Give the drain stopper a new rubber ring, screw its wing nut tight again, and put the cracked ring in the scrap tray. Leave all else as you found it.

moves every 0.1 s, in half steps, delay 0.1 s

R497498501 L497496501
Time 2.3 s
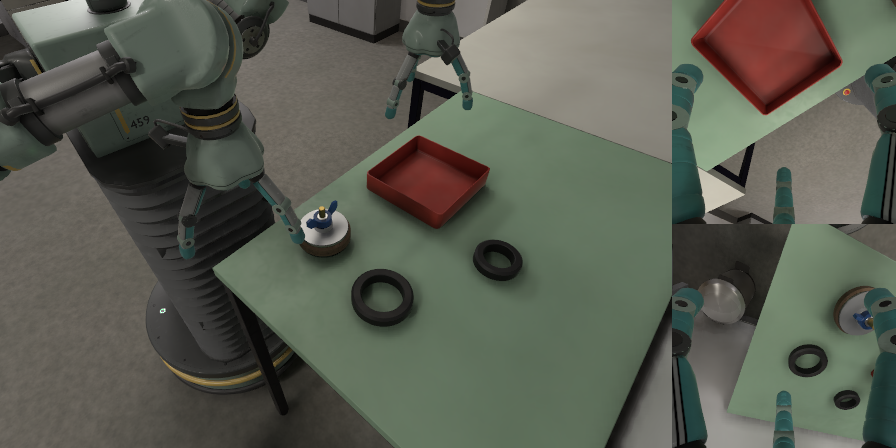C547 R468596339500600500577500563142t500418647i571541647m429541647e406549309 L540594416500600500423500437142t500582647i571459647m429459647e511510476

B500500506
B500500521
R497498501 L497498501 B500500537
B500500544
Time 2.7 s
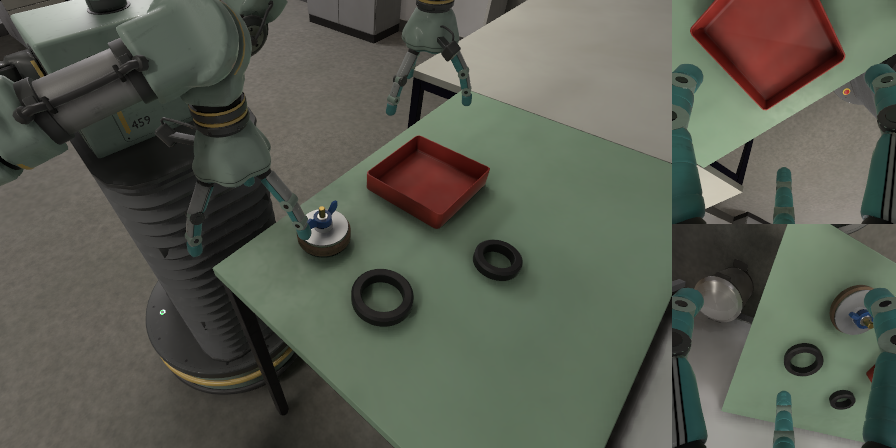C547 R474596344500600500573500568142t500418647i571541647m429541647e412549310 L540593426500600500427500431142t500582647i571459647m429459647e508510482

L497498501 B500500538
B500500522
hold
hold
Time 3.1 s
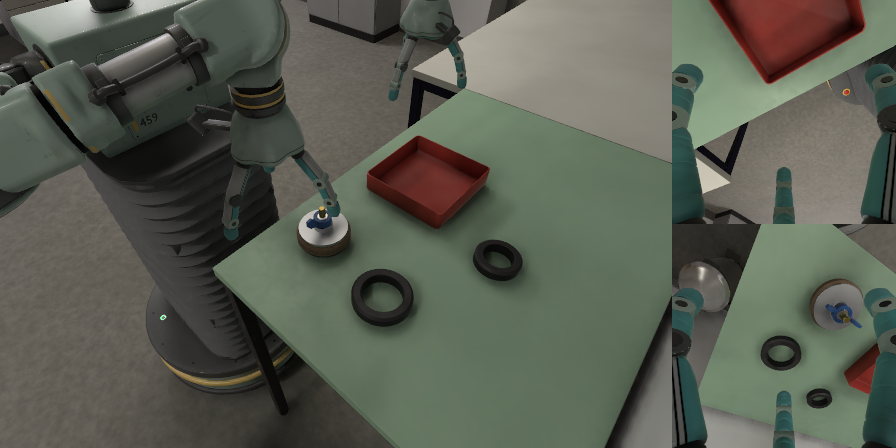C547 R479596348499600500569500572142t500418647i571541647m429541647e421549311 L540594434500600499431500427142t500582647i571459647m429459647e504510489

hold
hold
hold
hold
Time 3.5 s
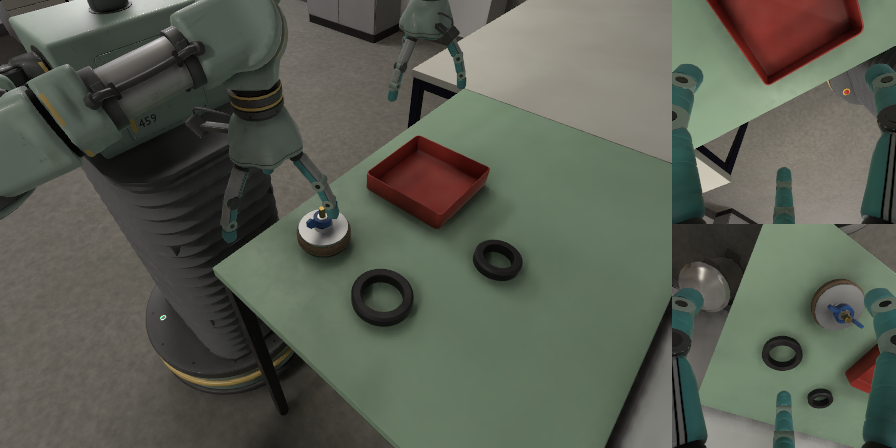C547 R479596348500600500569500572142t500418647i571541647m429541647e421549311 L540594433500600500431500427142t500582647i571459647m429459647e504510489

hold
hold
hold
Rt500497498i503502498m497502498
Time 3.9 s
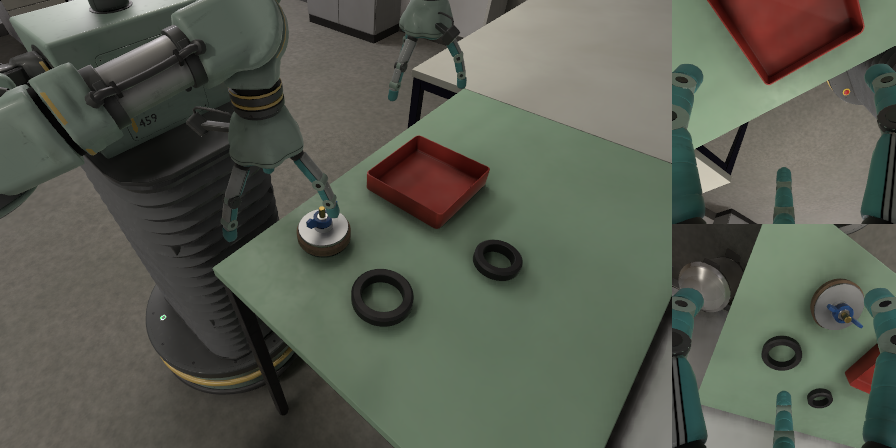C547 R479596348500600500569500572142t500418647i571541647m429541647e421549311 L540593433500600500431500427142t500582647i571459647m429459647e504510489

Rt500488493i511506494m489506494
Rt500479486i519511487m481511487
Rt500476483i521512484m479512484
Rt500483487i516509487m484509487
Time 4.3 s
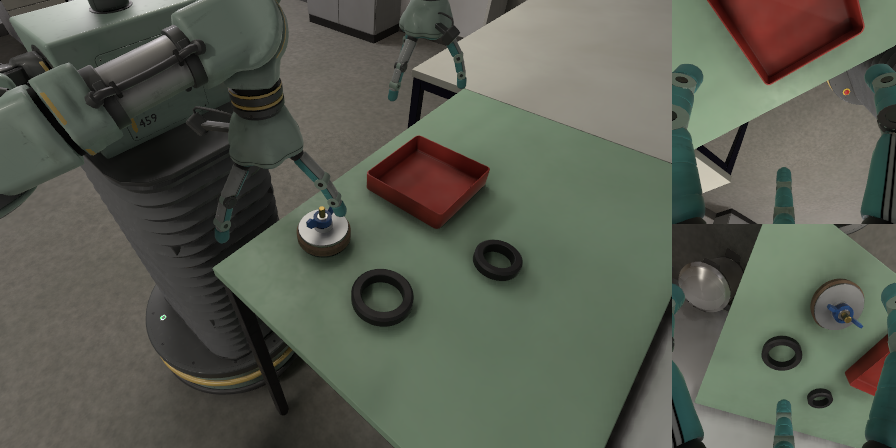C547 R479596348500600500569500572142t500399634i587550637m413550637e421549311 L540594433500600500431500427142t500582647i571459647m429459647e504510489

hold
Rt500498497
hold
hold
L497496501
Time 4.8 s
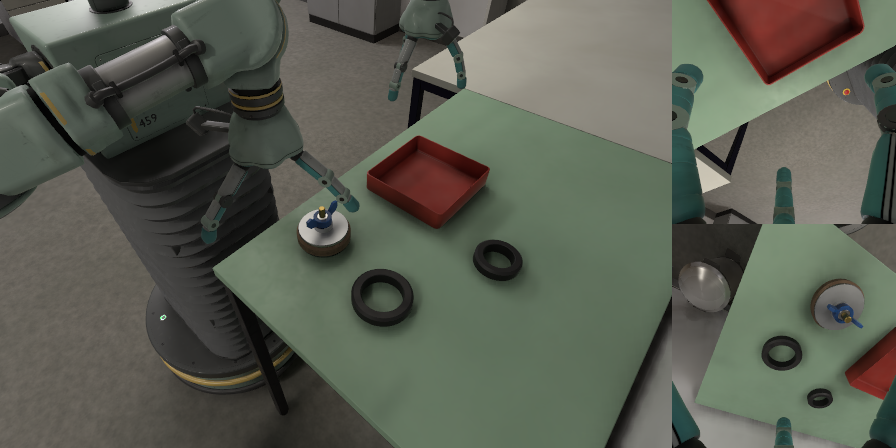C547 R479596348500600500569500572142t500391627i595555629m405555629e421549311 L540594433500600500431500427142t500582647i571459647m429459647e504510489

L498496506500498500500
L498494512498496499500
L500492519496494501500
L500488527494490500500
L502486534493488502500
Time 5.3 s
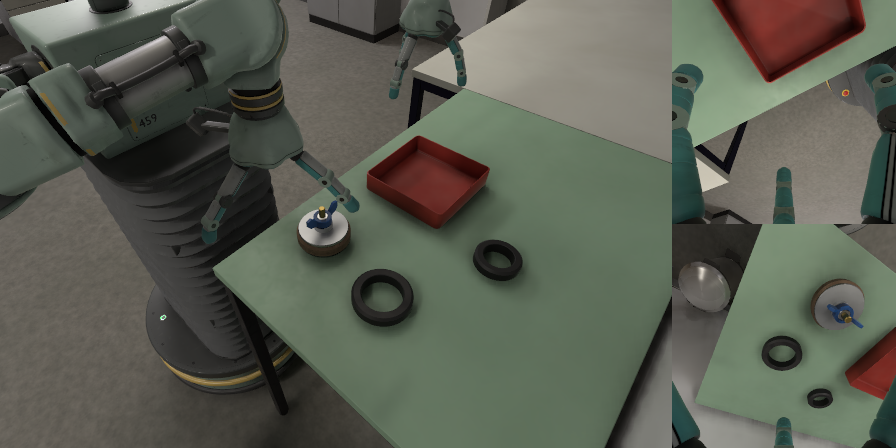C547 R479596348500600500569500572142t500391627i595555629m405555629e421549311 L541593436500600498434498425142t500582647i571459647m429459647e504511492

L502486540491484501500
L500488546489482503500e490524558
L498490552489480503500e489532568
L495492555486480504500e487540574
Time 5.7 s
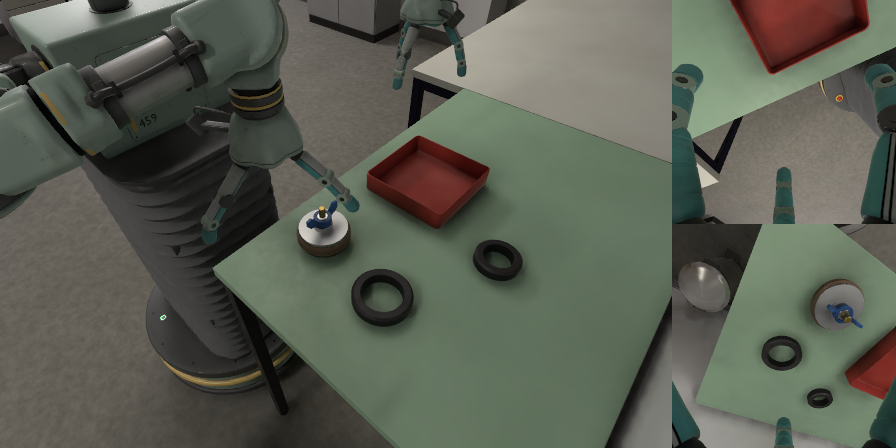C547 R479596348500600500569500572142t500391627i595555629m405555629e421549311 L541591442499600493440494420142t500582647i571459647m429459647e501514501

L493496556484480505500e486546577
L491500556482478509500e487554580
L487506553480478510500e489564580
L485512546479480514500e492572577
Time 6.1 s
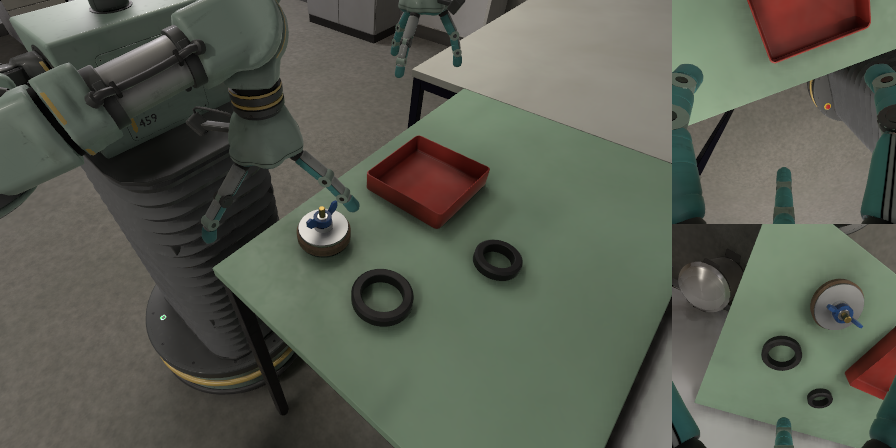C547 R479596348500600500569500572142t500391627i595555629m405555629e420549311 L541591450497599483450484415142t500582647i571459647m429459647e499521514

L482518538477482514500e495582574
L478524529476484517500e499592569
L476528517476488517500e505600563
L473532506475490519500e513608550
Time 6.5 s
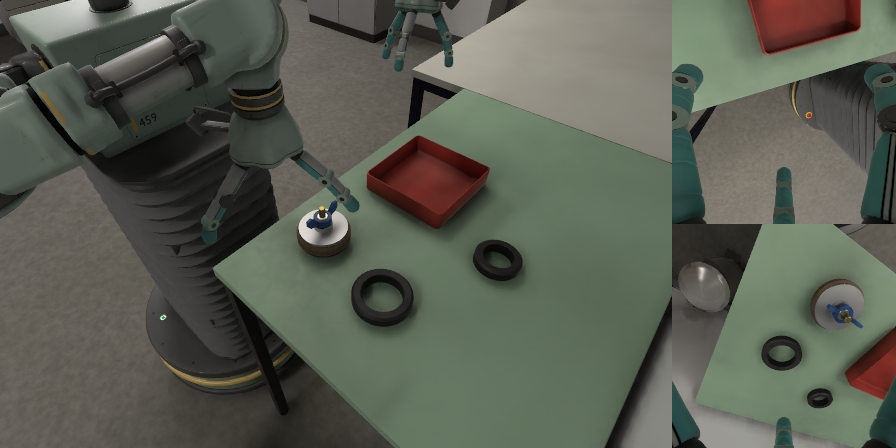C547 R479596348500600500569500572142t500391627i595555629m405555629e420549311 L538595455490594468461467414142t500582647i571459647m429459647e498535526

L471532491477494520500e519612540
L470534476476498522500e528616526
L468532463478504522500e536618511
L466530449479506521500e545618497
